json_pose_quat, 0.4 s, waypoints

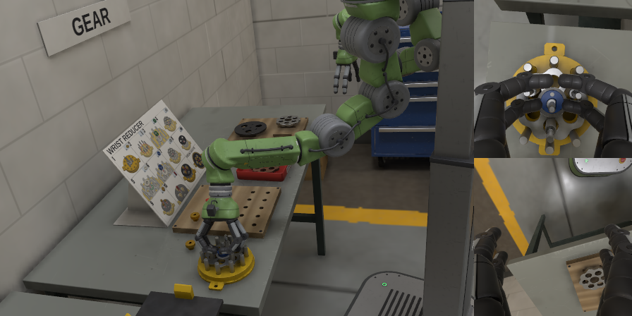R 376 -372 144, 0 0 -100, 0 100 0, 126, tips 18 -74 147, 18 74 147, -18 74 147, -18 -74 147. L 320 624 29, -16 44 -88, 94 34 0, 4, tips 19 13 127, 18 -8 126, -18 -21 130, -18 19 130. Base. Camera -321 1328 761, 55 -71 -44, -82 -55 -14
{"right": {"position": [0.376, -0.372, 0.144], "rotation": [0.000, 0.000, -1.000, 0.000], "gripper": 0.126, "thumb": [0.018, -0.074, 0.147], "index": [0.018, 0.074, 0.147], "middle": [-0.018, 0.074, 0.147], "ring": [-0.018, -0.074, 0.147]}, "left": {"position": [0.320, 0.624, 0.029], "rotation": [0.200, -0.559, -0.793, -0.138], "gripper": 0.004, "thumb": [0.019, 0.013, 0.127], "index": [0.018, -0.008, 0.126], "middle": [-0.018, -0.021, 0.130], "ring": [-0.018, 0.019, 0.130]}, "base": [0.000, 0.000, 0.000]}

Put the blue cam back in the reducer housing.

{"right": {"position": [0.377, -0.372, 0.144]}, "left": {"position": [0.320, 0.623, 0.030], "rotation": [0.200, -0.558, -0.793, -0.138], "gripper": 0.031, "thumb": [0.019, 0.024, 0.130], "index": [0.018, -0.024, 0.130], "middle": [-0.018, -0.024, 0.130], "ring": [-0.018, 0.024, 0.130]}}
